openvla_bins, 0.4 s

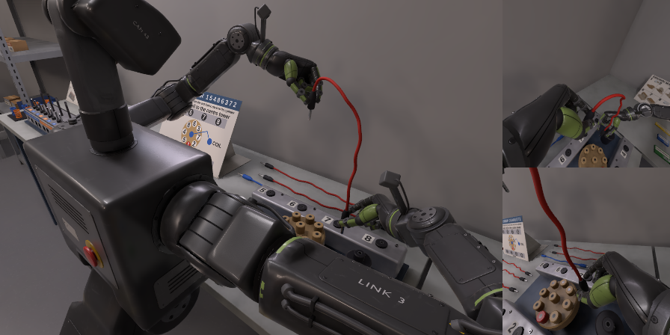R 218 113 681, -63 35 69, 55 -43 72, 14, tips 15 26 125, 15 68 126, 6 44 74, -10 40 66, -21 39 60. L 137 -157 676, 27 92 -29, -94 19 -27, 3, tips 15 -34 123, 16 -58 125, 7 -45 63, -10 -43 56, -22 -42 51. Base. Camera 602, -2 -86 -50

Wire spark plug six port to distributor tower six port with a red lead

131 128 126 128 128 128 37 128 128 128 128 128 128 128 128 128 128 128 128 128 128 128 128 128 128 128 128 128 0 128 128 128 128 128 128 128 128 128 128 128 128 128 128 128 128 128 128
